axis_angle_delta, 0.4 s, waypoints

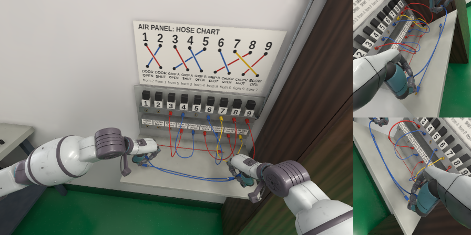R 739 -169 97, 19 -4 -98, 61 79 8, 0, tips 25 44 133, 28 71 136, 9 55 79. L 620 204 98, 14 13 -98, -92 38 -9, 0, tips 24 -44 133, 27 -72 136, 9 -55 79. Base. Camera 276 -102 708, 70 35 -63, 48 -88 4

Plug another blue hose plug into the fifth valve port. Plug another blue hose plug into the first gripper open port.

right position: 0.7 3.4 3.2; rotation: 0.20 -0.01 0.98 18.0; gripper: 0.0; thumb: 0.1 0.9 -0.4; index: 0.1 -0.9 -0.5; middle: 0.0 0.0 0.1
left position: 0.8 0.0 2.2; rotation: -0.38 -0.29 -0.88 16.0; thumb: 0.1 -0.9 -0.4; index: 0.2 0.9 -0.5; middle: 0.0 0.0 0.0
base: 0.0 0.0 0.0
